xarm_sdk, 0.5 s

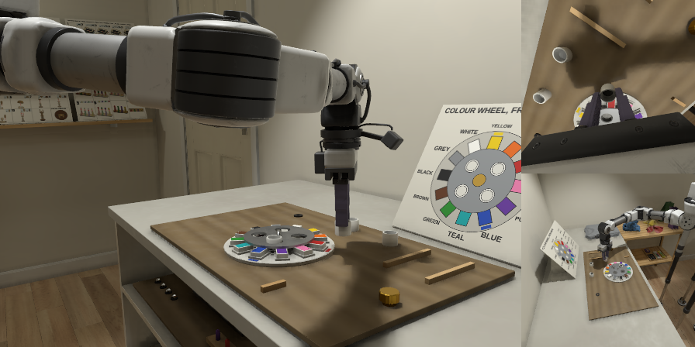R 741 -84 81, 1 -1 -100, -67 -74 0, 27. Base. Camera 285 -664 273, 45 88 -15, 89 -46 -3
arm.set_servo_cartesian([741.0, -84.5, 81.3, 179.9, -0.6, -42.3])
arm.set_gripper_position(208)
base.move(0.0, 0.0, 0.0)

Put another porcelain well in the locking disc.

arm.set_servo_cartesian([696.0, -13.6, 71.1, 180.2, -0.2, -42.7])
arm.set_gripper_position(0)
base.move(-0.2, 0.0, 0.0)
